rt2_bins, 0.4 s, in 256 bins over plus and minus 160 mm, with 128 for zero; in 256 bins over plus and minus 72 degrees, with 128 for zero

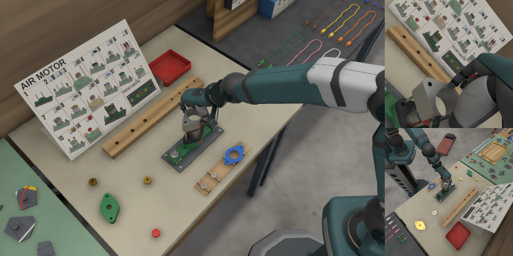R 490 -369 169, 1 -6 -100, 78 -63 5, 34, tips 14 13 125, 15 79 126, 6 45 63. Base. Camera 514 238 964, -2 -58 -82, -100 3 0

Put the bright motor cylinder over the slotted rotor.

0 130 127 119 131 131 127 207 128 128 128 128 128 128 128 128 128 128 128 128
